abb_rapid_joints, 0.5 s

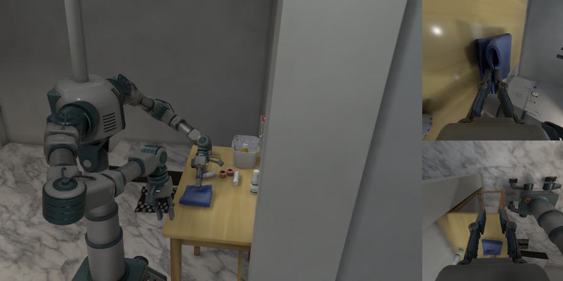R joints 79 68 -89 138 -108 85 -18, 350 -253 182, 15 -1 -99, -99 2 -15, 28. L joints 27 54 -53 97 110 -53 4, 399 165 38, 0 -81 -59, -10 -59 81, 4. Torso joints 423. Base. Camera 583 -1177 909, -9 90 -43, 99 11 4
T_ROB_R: MoveAbsJ [79.5,67.8,-88.5,137.7,-108.2,84.6,-18.1], vmax, fine, tool0;
T_ROB_R: g_MoveTo 28.3;
T_ROB_L: MoveAbsJ [27.0,54.3,-52.7,97.4,110.0,-53.3,4.2], vmax, fine, tool0;
T_ROB_L: g_MoveTo 3.9;
Set_torso [422.9];
Set_base [0.0,0.0,0.0];

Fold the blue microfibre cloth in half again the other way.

T_ROB_L: MoveAbsJ [26.7,55.0,-52.2,97.5,110.7,-53.7,3.6], vmax, fine, tool0;
T_ROB_L: g_MoveTo 22.1;
Set_base [0.0,0.1,0.0];
